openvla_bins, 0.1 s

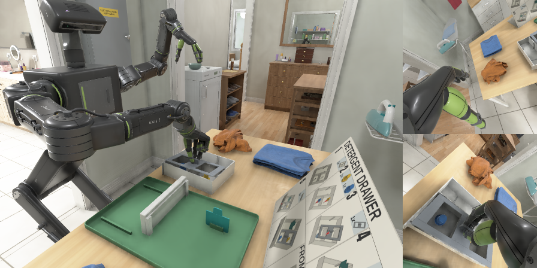R -26 91 821, 2 96 28, 55 -24 80, 2, tips 15 38 124, 24 54 125, 6 54 125, -10 42 56, -22 42 51. L -68 -368 1116, -2 92 39, -95 -14 28, 96, tips 15 12 123, 21 -106 124, 4 -106 125, -13 -107 122, -28 -104 102. Base. Camera 487, 2 -92 -39

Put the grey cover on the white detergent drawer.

128 129 129 128 128 128 0 128 128 128 128 128 128 128 128 128 128 128 128 128 128 128 128 128 128 128 128 128 255 128 128 128 128 128 128 128 128 128 128 128 128 128 128 128 128 128 128
